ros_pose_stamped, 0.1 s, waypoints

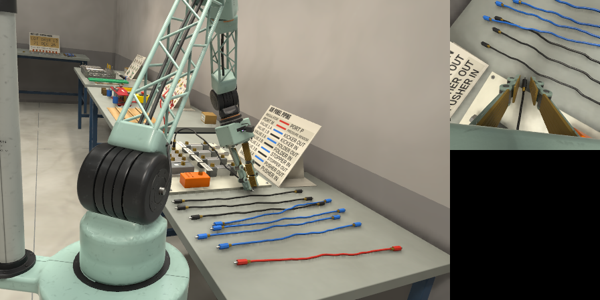R 658 -301 36, -15 -41 -90, -75 64 -17, 29. Base. Camera -617 -176 534, 96 -1 -29, 3 -99 13
pose: {position: {x: 0.6580, y: -0.3012, z: 0.0358}, orientation: {x: 0.391, y: -0.892, z: 0.163, w: 0.157}}
gripper: {position: 0.0294}
base: {forward: 0.0000, left: 0.0000, turn_left: 0.000}

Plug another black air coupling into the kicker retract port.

pose: {position: {x: 0.6578, y: -0.3006, z: 0.0369}, orientation: {x: 0.389, y: -0.892, z: 0.161, w: 0.163}}
gripper: {position: 0.0000}
base: {forward: 0.0001, left: 0.0000, turn_left: 0.000}
